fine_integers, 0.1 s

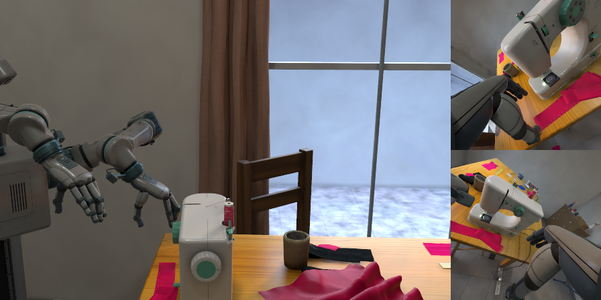R 599 0 1029, 0 0 -100, 88 48 0, 93, tips 15 -10 122, 21 103 119, 4 105 123, -13 105 119, -28 101 98. L 539 241 917, 0 0 -100, -67 -74 0, 69, tips 15 -7 122, 21 -89 123, 4 -91 123, -12 -91 120, -28 -92 103. Camera 1686 -515 1488, -73 63 -26, 66 75 0
59876,-39,102917,16034,27006,-9,9310,1482,-971,12204,2128,10338,11906,393,10506,12291,-1256,10535,11947,-2838,10149,9843,53928,24067,91692,29289,-11288,-40,6863,1508,-662,12219,2113,-8919,12275,417,-9130,12288,-1221,-9148,11956,-2783,-9184,10317

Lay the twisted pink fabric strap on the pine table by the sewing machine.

59864,-27,102902,16032,27013,-6,9310,1481,-970,12204,2128,10337,11907,393,10506,12291,-1256,10535,11947,-2838,10148,9844,55216,23301,88992,29434,-10903,-40,6293,1508,-1162,12219,2113,-8419,12375,417,-8930,12288,-1221,-8848,11956,-2789,-9022,10407
